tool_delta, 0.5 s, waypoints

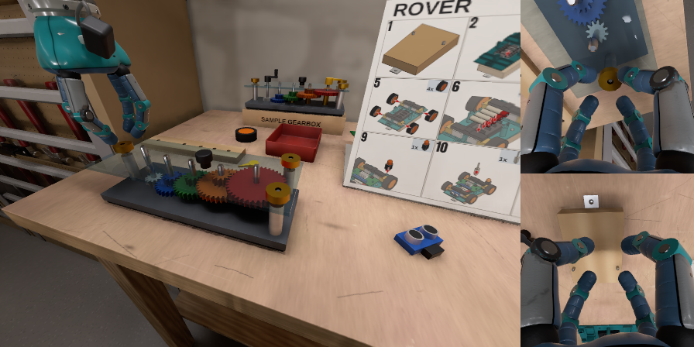R 649 58 -40, 0 100 0, -43 0 90, 37, tips 0 -25 123, 26 0 123, 0 25 123, -25 0 123. L -207 95 263, 1 100 1, 6 1 -100, 30, tips 0 22 123, 22 0 123, 0 -22 123, -22 0 123. Base. Head 26 33. Camera 197, 0 55 84, 100 0 0

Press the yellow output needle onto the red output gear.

R500500500500500500499t500500500i500500500m500500500r500500500 L516494495500500487480t500491496i485500494m500515494r512500494 B500500500
